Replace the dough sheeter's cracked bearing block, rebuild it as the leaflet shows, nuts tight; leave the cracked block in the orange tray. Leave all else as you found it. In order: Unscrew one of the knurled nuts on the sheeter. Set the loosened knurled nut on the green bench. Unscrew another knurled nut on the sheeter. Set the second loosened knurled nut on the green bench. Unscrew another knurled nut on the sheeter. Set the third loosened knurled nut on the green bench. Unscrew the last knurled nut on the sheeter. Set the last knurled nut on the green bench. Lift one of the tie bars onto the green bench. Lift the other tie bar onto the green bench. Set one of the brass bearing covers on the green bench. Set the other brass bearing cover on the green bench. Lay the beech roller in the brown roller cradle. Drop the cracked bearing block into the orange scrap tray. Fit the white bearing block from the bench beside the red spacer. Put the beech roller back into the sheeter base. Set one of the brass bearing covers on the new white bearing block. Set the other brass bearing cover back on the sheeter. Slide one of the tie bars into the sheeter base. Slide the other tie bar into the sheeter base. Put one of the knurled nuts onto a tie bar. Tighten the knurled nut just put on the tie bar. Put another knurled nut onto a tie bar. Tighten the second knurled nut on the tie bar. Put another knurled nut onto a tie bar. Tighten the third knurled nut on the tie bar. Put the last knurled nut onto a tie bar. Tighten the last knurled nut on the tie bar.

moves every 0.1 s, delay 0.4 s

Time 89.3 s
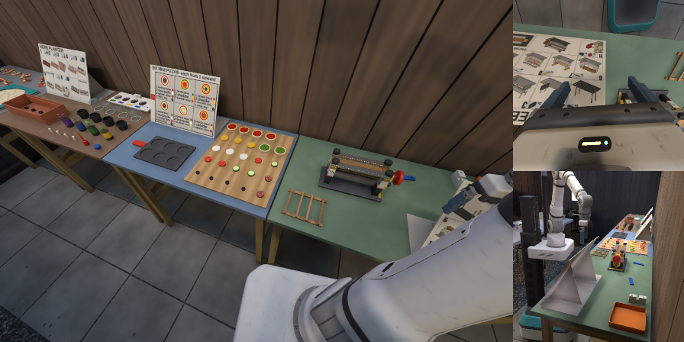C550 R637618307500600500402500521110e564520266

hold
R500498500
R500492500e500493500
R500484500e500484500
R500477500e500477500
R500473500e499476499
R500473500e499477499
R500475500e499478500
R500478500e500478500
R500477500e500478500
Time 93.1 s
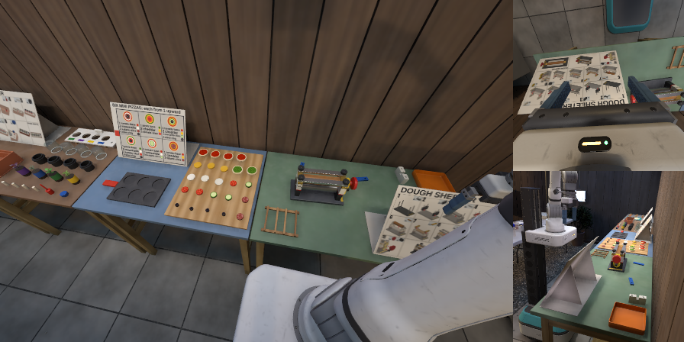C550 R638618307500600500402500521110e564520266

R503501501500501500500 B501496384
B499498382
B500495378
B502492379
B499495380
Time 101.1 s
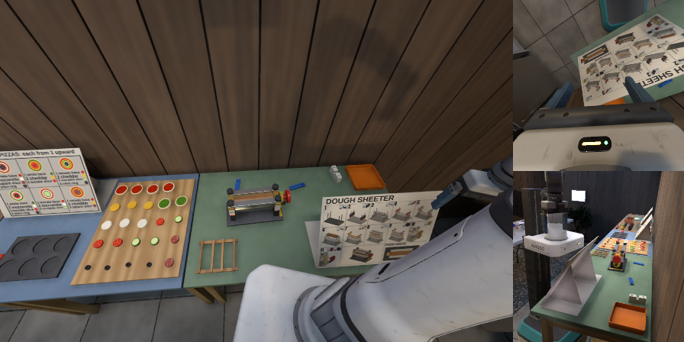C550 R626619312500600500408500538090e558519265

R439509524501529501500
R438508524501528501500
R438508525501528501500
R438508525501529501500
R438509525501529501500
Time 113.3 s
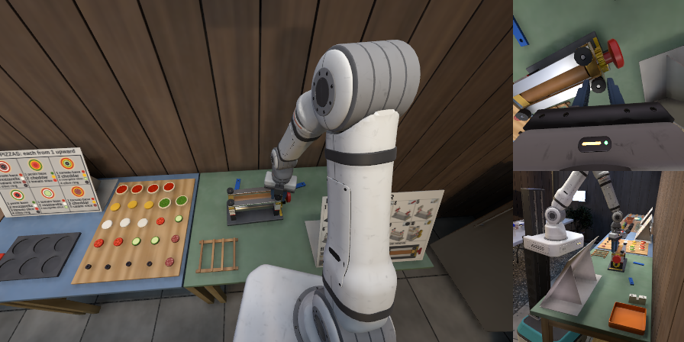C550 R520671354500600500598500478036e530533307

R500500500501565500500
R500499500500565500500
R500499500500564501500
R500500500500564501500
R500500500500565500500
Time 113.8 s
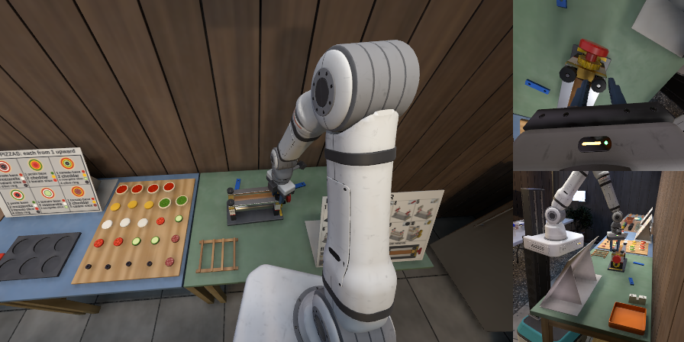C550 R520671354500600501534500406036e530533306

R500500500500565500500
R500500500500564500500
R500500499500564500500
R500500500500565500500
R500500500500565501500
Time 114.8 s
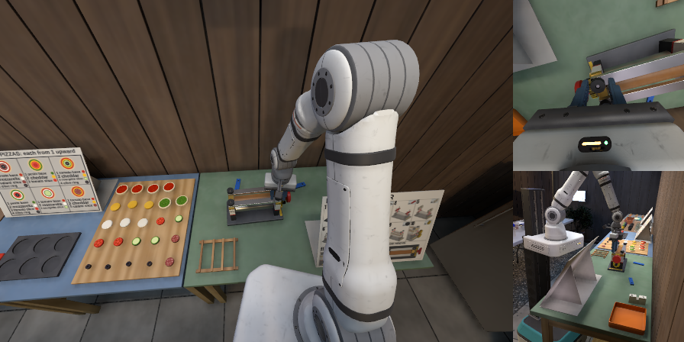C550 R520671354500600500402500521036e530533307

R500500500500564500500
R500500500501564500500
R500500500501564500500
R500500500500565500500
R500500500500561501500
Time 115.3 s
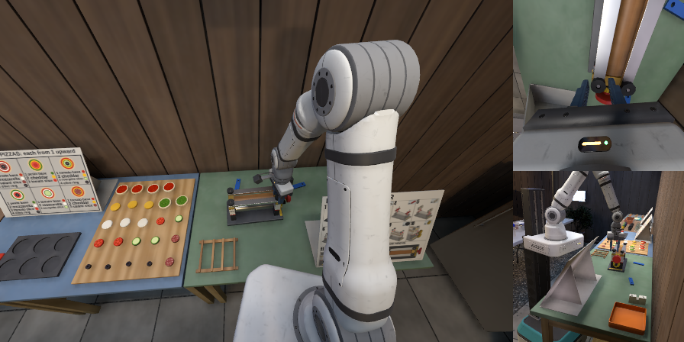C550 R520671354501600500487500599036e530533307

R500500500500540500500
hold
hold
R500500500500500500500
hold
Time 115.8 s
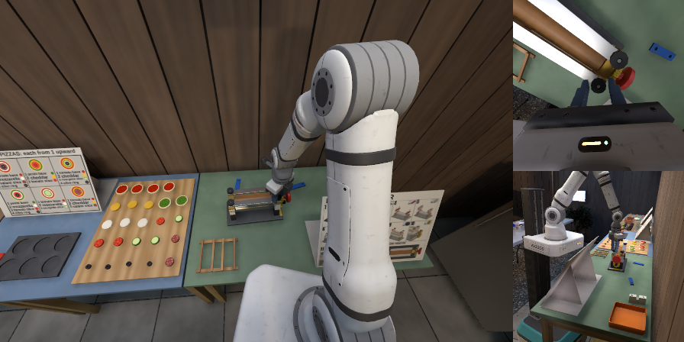C550 R520671354500600500581500559036e530533307

R500500499500494500464
R500500499500482500500
R500500500500466500500
R500499500500451500500
R499499500500440500500
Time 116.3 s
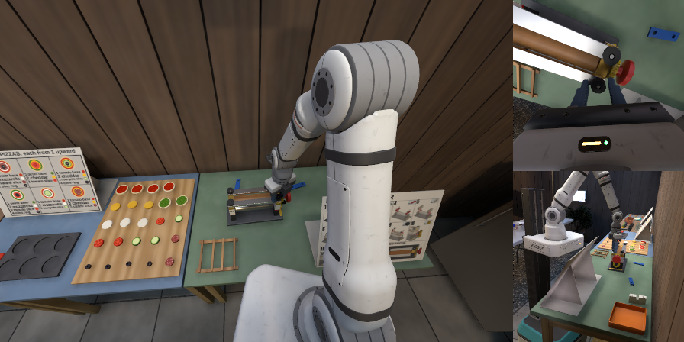C550 R520671354500600500584500554036e530533307

R499499500500436500500
R499499500500435500500
R499499500500436500500
R500499500500436500500
R500499500500436500500
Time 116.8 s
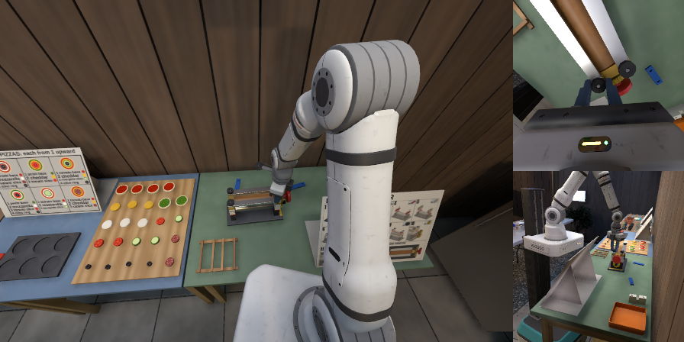C550 R520671354500600500525500597027e530533307

R500499500500435500500
R500499500500435500500
R499499500500435500500
R499499500500436500500
R499499500500436500500
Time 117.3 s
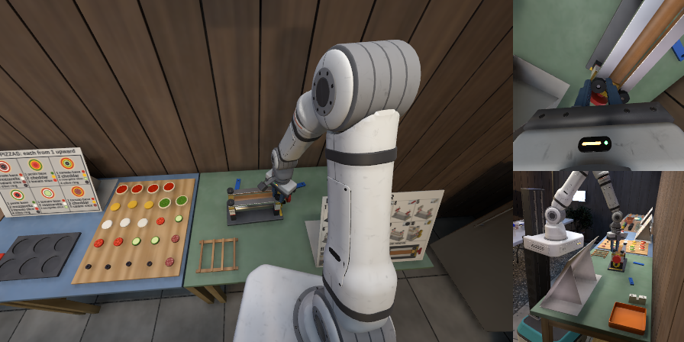C550 R520671354500600500417500556027e530533306

R499499500500435500500
R499499500500435500500
R499499501500435500500
R499499501500436500500
R499499501501436500500
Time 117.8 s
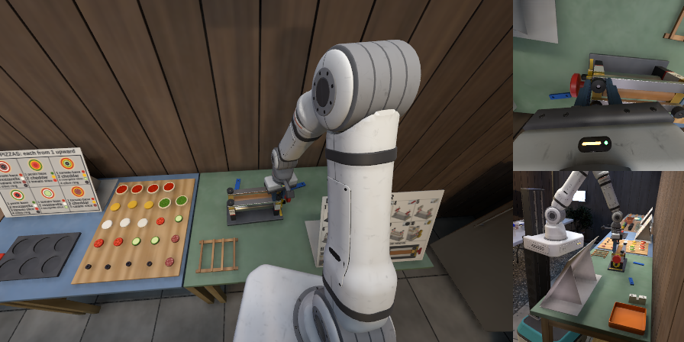C550 R520671354500600500408500460027e530533306

R499499501501435500500
R499499500500435500500
R499499500501435500500
R499499500501436500500
R499499500500436500500
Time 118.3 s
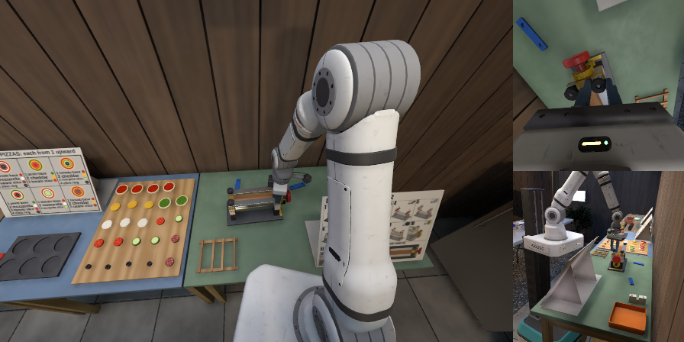C550 R520671354500600500507500400027e530533307

R499499500500436500500
R499499500501455500514
R499499500500489500509
R499499500500525500500
R500500500500549500500
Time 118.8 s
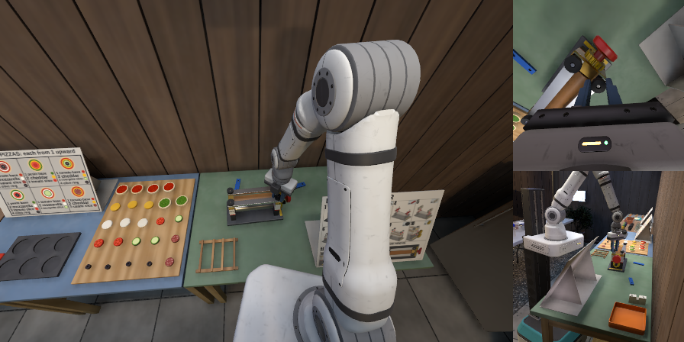C550 R520671354500600500588500452027e530533307

R501500500500560500500
R501500500500564500500
R500500500500565500500
R500500500500565500500
R500500500500564500500
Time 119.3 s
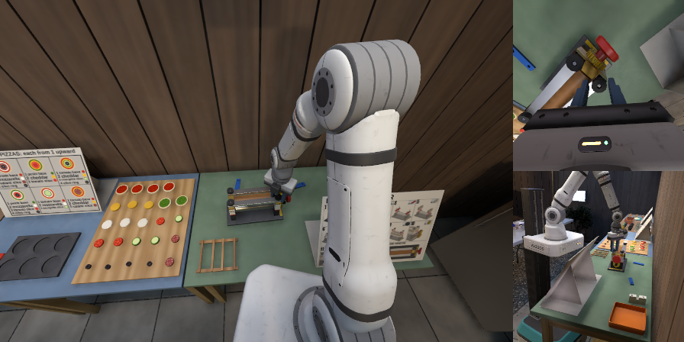C550 R520670354500600500571500430036e530533306

R500500500500564500500
R500500500500564500500
R500499500500565500500
R500499500500565500500
R500500500500564500500
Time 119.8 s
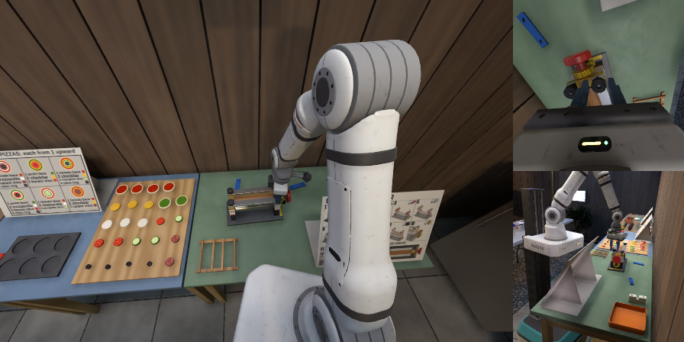C550 R520671354500600500479500402036e530533306

R500500500500564500500
R500500499500564500500
R500499499500565500500
R500500500500565500500
R500500501500564500500
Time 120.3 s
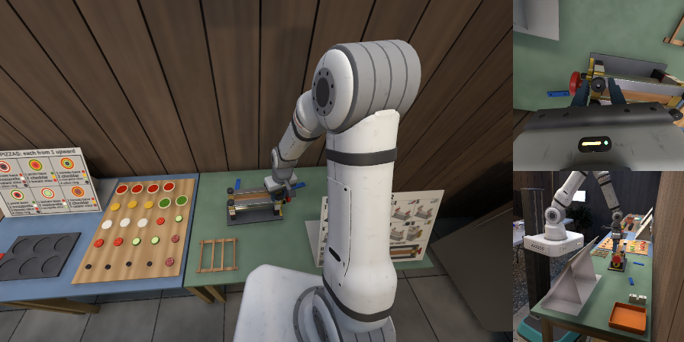C550 R520671354500600500401500487036e530533306

R500500500500564500500
R500499499501564500500
R500499499501565500500
R500500500500565500500
R500500501500565501500
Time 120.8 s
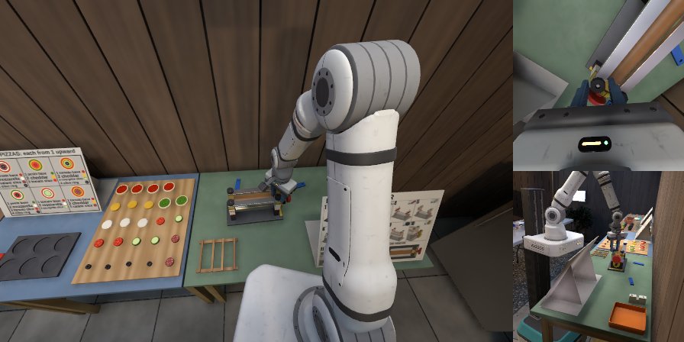C550 R520670354500600500436500577036e530533306

R500500500500564501500
R500500499500564500500
R500500500500551500500
R500500501500527500500
R500500500500508500500
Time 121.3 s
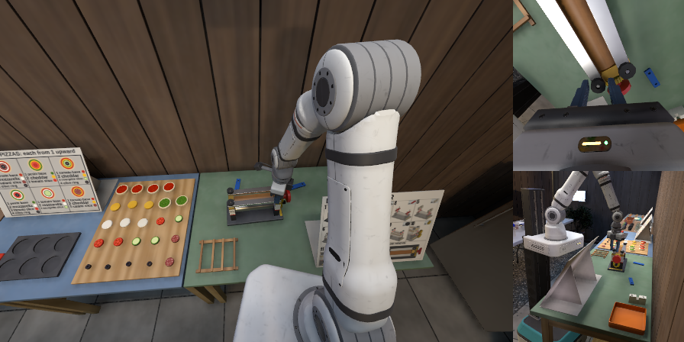C550 R520670354500600500551500586036e530532306

hold
hold
R500500500500488500464
R500500500500475500500
R500500500500457500500
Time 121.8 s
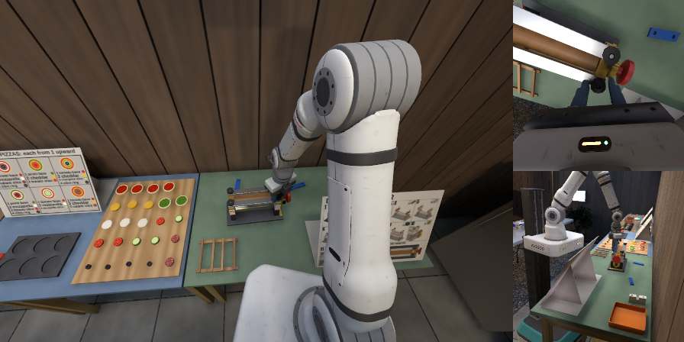C550 R520670354500600500584500554036e530533306

R500499500500444500500
R500499500500437500500
R500499500500436500500
R500499500500436500500
R500499500501436500500
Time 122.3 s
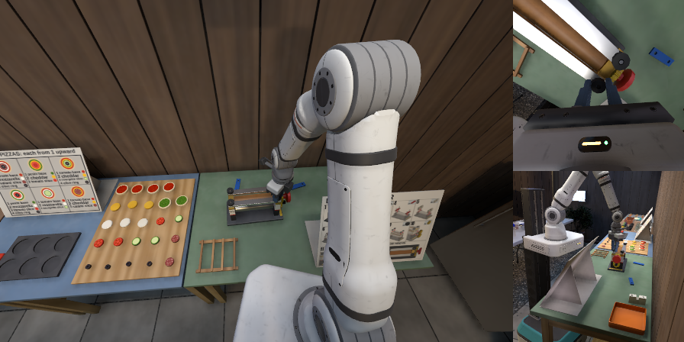C550 R520671354500600500545500589026e530533306

R500499500501435500500
R500499500500435500500
R500499501500435500500
R500499501500436500500
R500499501500436500500
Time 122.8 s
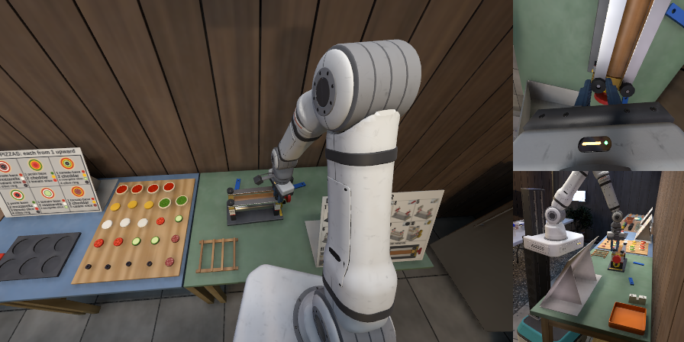C550 R520670354500600500450500586026e530533306

R499499501501436500500
R499499501501435500500
R499499501500435500500
R499499501500435500500
R499499501500436500500
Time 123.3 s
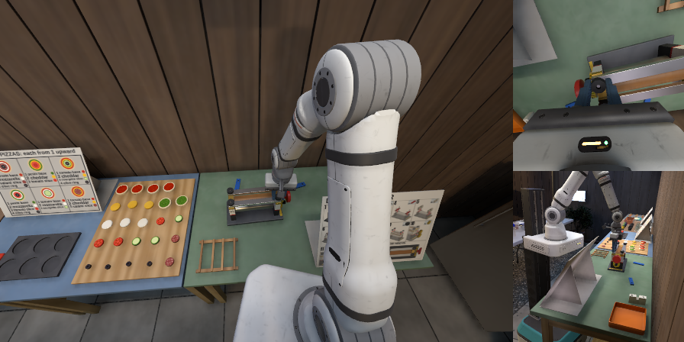C550 R520670354500600500400500493026e530533306

R499499500500436500500
R499499500500435500500
R499499500500435500500
R499499500500435500500
R499499500500436500500
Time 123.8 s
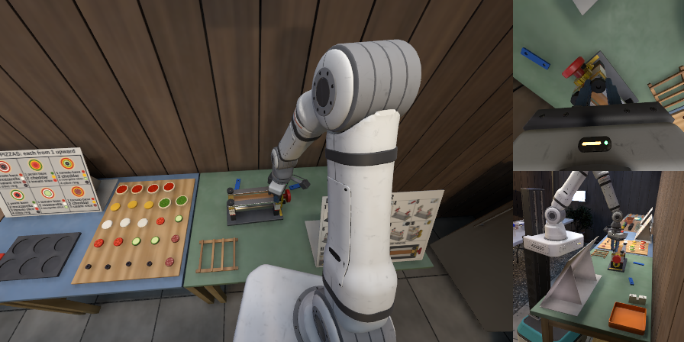C550 R520670354500600500463500407026e530533306

R499499500500436500500
R499499500500435500500
R499499500500441500515
R499499500500472500510
R499499500500508500500
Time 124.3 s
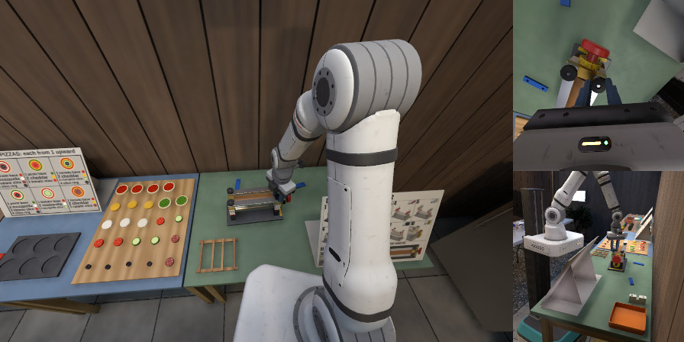C550 R520670354500600500575500434026e530532306

R500499500500539500500
R501500500500555500500
R501500500500563500500
R500500499500564500500
R500500500500565500500
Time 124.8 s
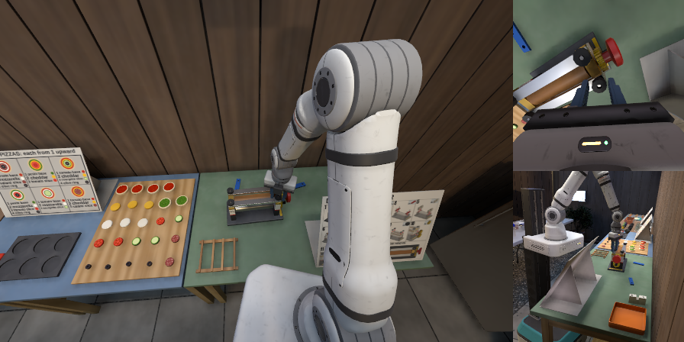C550 R520670354500600500593500464036e530532306

R500500500500565500500
R500500500500565501500
R500500499500564501500
R500499499500564500500
R500499500500564500500
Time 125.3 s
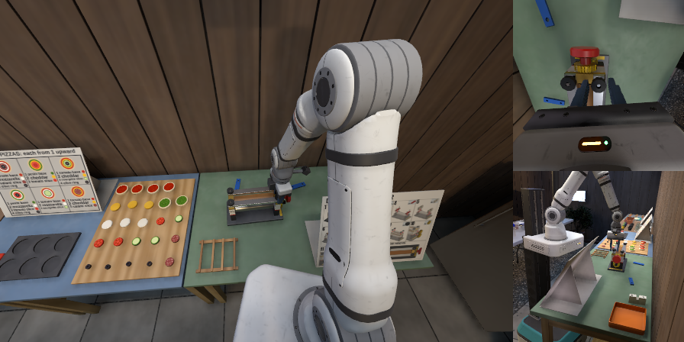C550 R520670354500600500501500400036e530532306

R499500500500565500500
R500500500500565500500
R500500500500564500500
R500500500500564500500
R500500500500564501500
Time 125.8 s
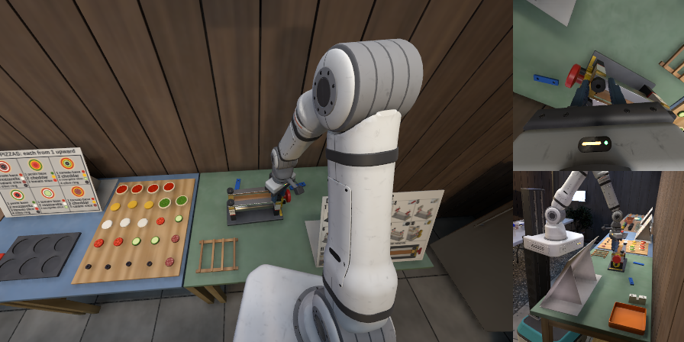C550 R520670354500600501411500455036e530532306

R500500500500565501500
R500500500500565500500
R500500500500565500500
R500499500500564500500
R500499500500564500500
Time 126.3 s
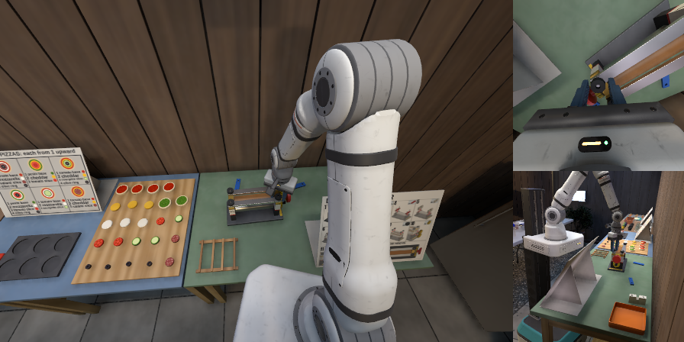C550 R520670354500600500420500561036e530532306

R500499500500564500500
R500500500500564500500
R500500500500565500500
R500500500500561500500
R500500500501540500500
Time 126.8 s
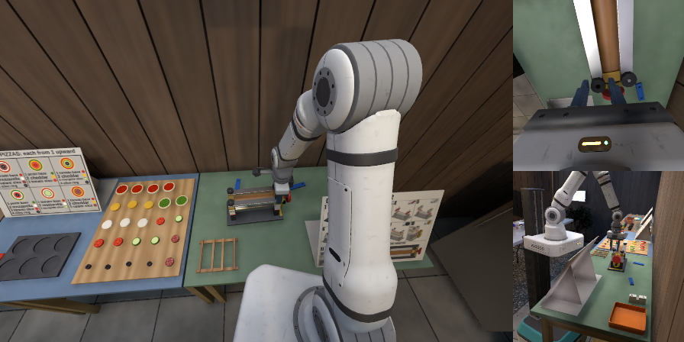C550 R520670354500600500519500598036e530532306

hold
R500500499500503500500
hold
hold
R500500500500488500464
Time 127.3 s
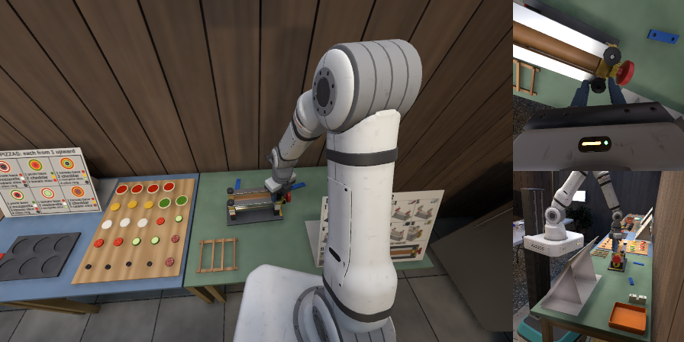C550 R520670354500600500584500555036e530532306

R501500499500474500500
R501500499500457500500
R500500499500444500500
R500500499500437500500
R500500499500436500500
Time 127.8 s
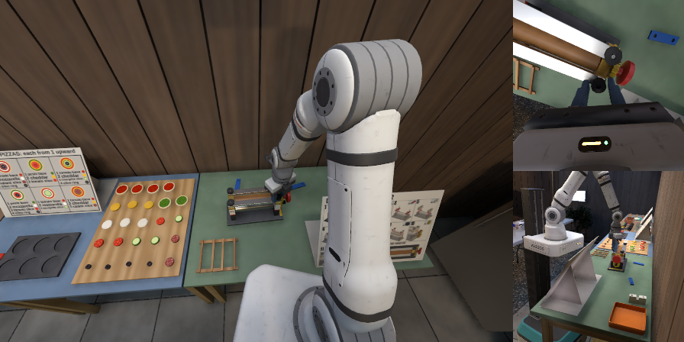C550 R520670354500600500578500562030e530532306

R500500499500436500500
R500500499500435500500
R500500499500435500500
R500499499500435500500
R500499499500436500500
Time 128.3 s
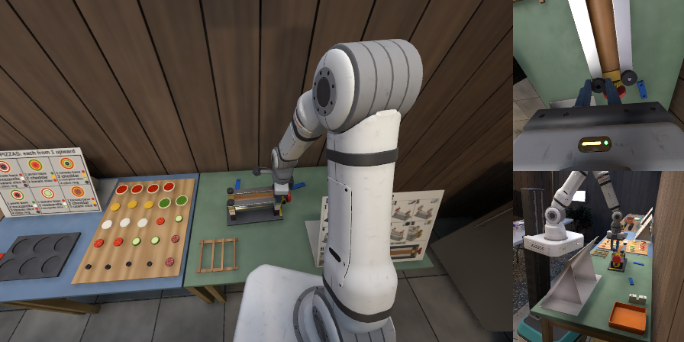C550 R520670354500600500481500598025e530532306

R500499499500436500500
R500499499500435500500
R500499499500435499500
R500499499500435499500
R500499499500436500500
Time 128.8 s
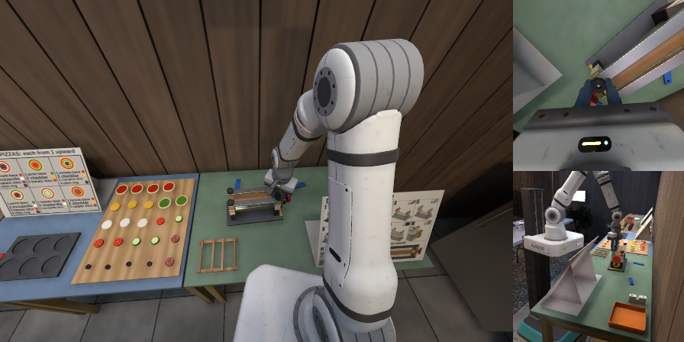C550 R520670354500600500403500526025e530532306

R500499499500436500500
R500499499500436500500
R500499499500435500500
R500499499501435500500
R500499499501435500500
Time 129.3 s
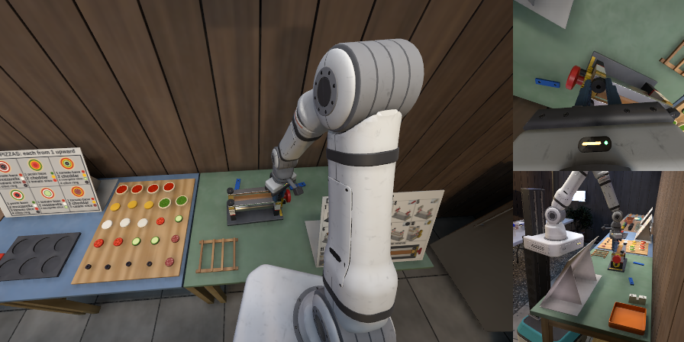C550 R520670354500600500434500425025e530532306

R500499500501435500500
R500500499500436499500
R500500499500436499500
R500500499500436500500
R500499499499439500500
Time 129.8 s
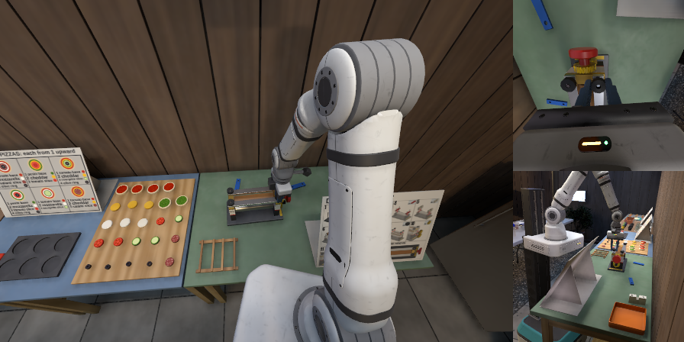C550 R520670354500600501540501408025e530532306

R500498499499460500500
R500497499500483500500
hold
hold
hold
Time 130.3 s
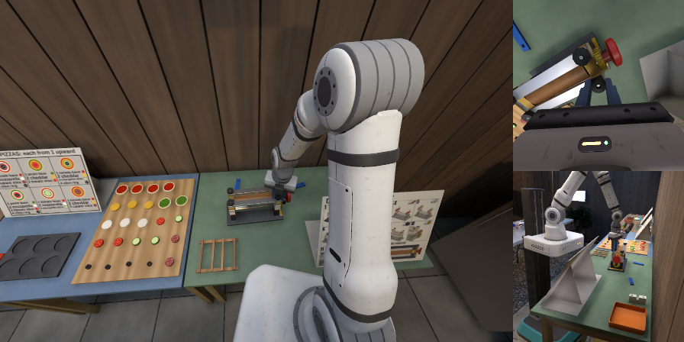C550 R520670354500600500598500480025e530532306

R500494500500501500500
R500487500500503500500
R502480500500511500500
R506479502500521500500
R516488506499529500500
R527500510499534500500
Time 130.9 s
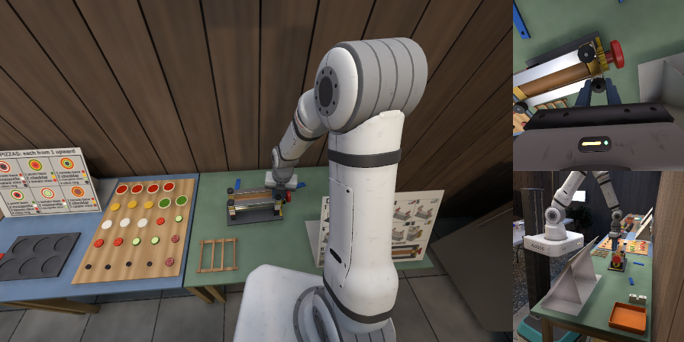C550 R520668354500600500599500485025e531531303

R540514515500540500500
R550521519500545500500
R555525520500548500500
R556528520500550499500
R553532520500552499500
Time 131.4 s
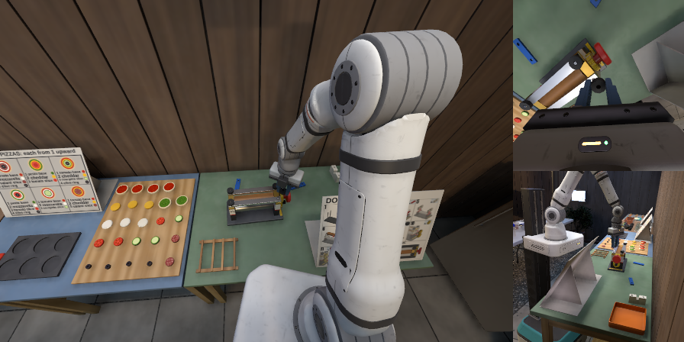C550 R528663357500600500583500445025e536530303

R549537518500554499500
R539545515500554499500
R528551510500553499500
R515549505501545499500
R507542502501535499500
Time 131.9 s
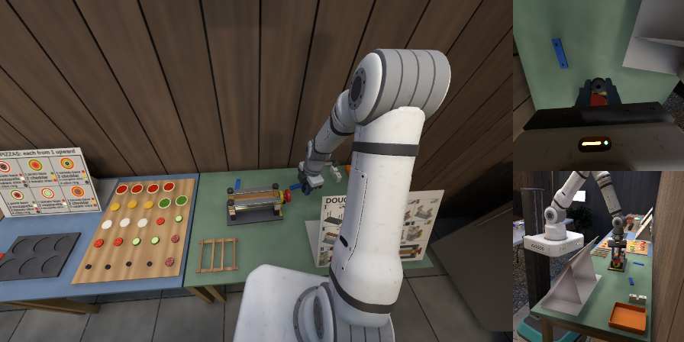C550 R552675366499600500521500402025e547538315

R502529500501522500500
R500520499500512500500
R500512499500505500500
R500509499
R500505500
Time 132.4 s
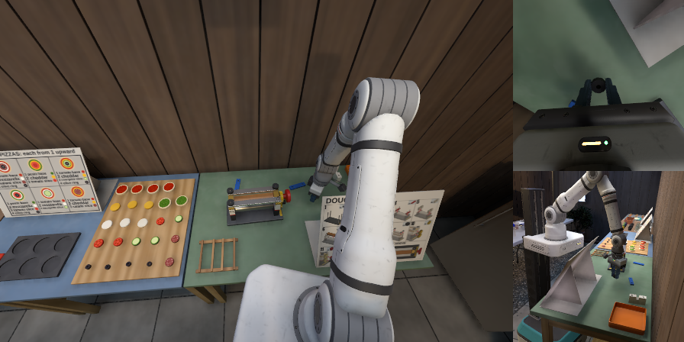C550 R565698370500600500443500418025e557555331

hold
hold
hold
R500500500500500500519
hold
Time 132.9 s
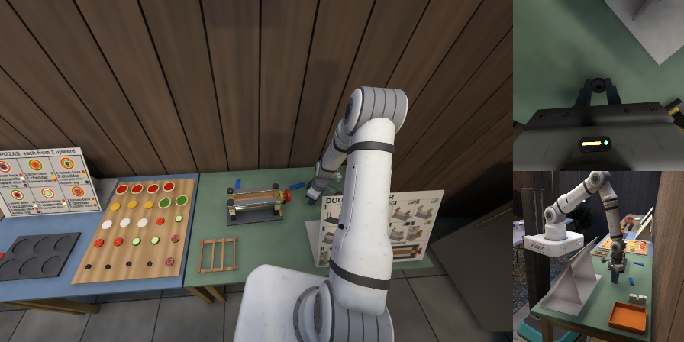C550 R565704370500600500434500425025e558560334

hold
hold
hold
hold
R500496500
R500488500
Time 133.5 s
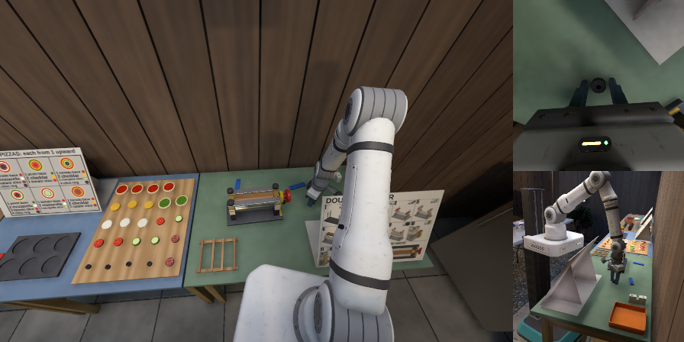C550 R565705370500600500434500425044e558560334

R500481500500504500500
R500479499500512500500
R500474499500524500500
R499464499500537500500
R497455500500548500500
R494450499500556500500
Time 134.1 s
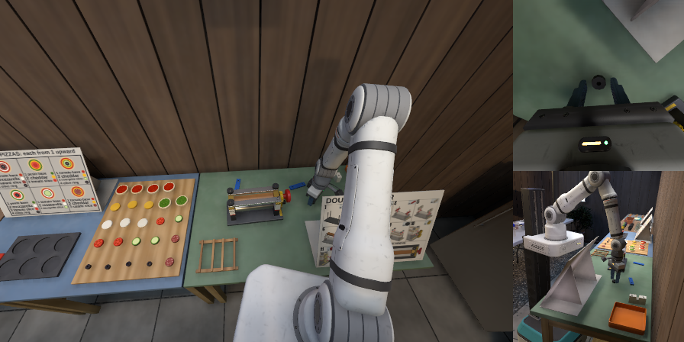C550 R565699370500600500431500427044e557556331

R490452499500560500500
R485456499500561501500
R479462500500561501503
R473467500499561501500
R467472499499561500500
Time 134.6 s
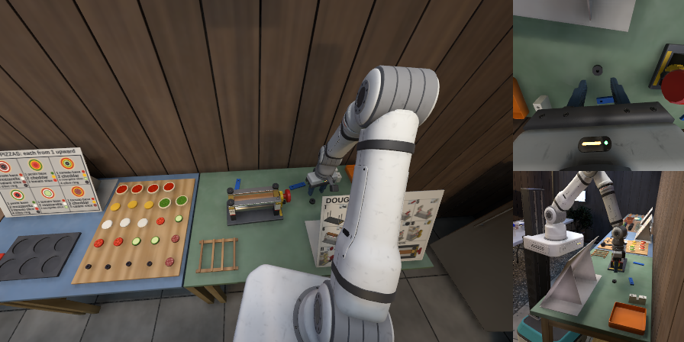C550 R563679370500600501400500494044e553541318

R462477498500562500495
R456482497500562500500
R451487497500561501500
R447491498500560501500
R445494498500560501500
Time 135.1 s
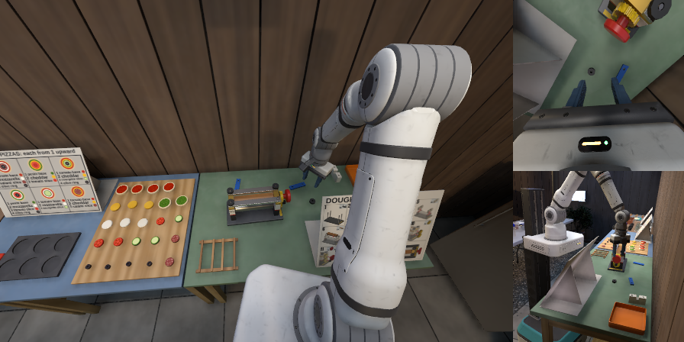C550 R553663369500600500437500578047e547534309

R452500498500557500500
R466510498500551500500
R481517499500541501500
R493518499500529501500
R498512500501516500500
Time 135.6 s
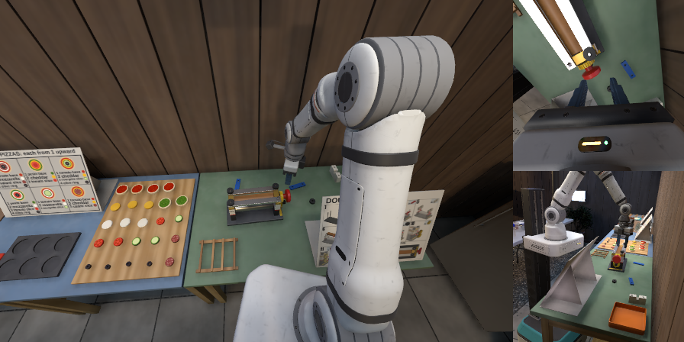C550 R528657368500600500536500593042e535531304

R500506499500506500500
R500501500
hold
hold
hold
